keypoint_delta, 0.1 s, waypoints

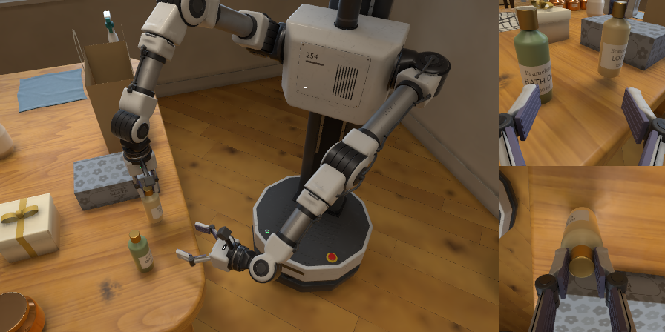R -272 767 679, 0 100 0, -87 0 -48, 24. L -153 830 557, -90 9 42, 42 -1 91, 80. Camera 919, 0 71 71, 100 -1 0

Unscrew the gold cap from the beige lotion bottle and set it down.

R539472440481501486521501516 L501499500502500505498501497
